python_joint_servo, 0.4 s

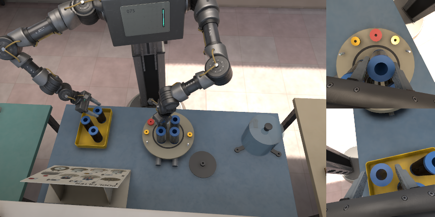R joints 68 75 -124 118 -17 -1 -143, 308 -330 123, 11 56 -82, 98 -19 0, 66. L joints 81 4 -113 89 -61 2 -152, 435 18 145, -17 -11 -98, -56 83 0, 51. Torso joints 884. Base. Camera 1050 -32 1319, -50 5 -86, 13 99 -2
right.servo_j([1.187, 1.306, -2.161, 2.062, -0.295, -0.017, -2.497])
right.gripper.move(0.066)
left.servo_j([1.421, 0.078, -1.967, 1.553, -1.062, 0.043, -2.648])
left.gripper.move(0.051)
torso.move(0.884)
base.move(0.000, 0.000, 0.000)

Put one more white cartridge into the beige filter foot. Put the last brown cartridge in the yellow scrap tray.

right.servo_j([1.211, 1.255, -2.093, 2.233, -0.329, -0.245, -2.259])
right.gripper.move(0.054)
left.servo_j([1.422, 0.078, -1.968, 1.549, -1.060, 0.042, -2.652])
left.gripper.move(0.041)
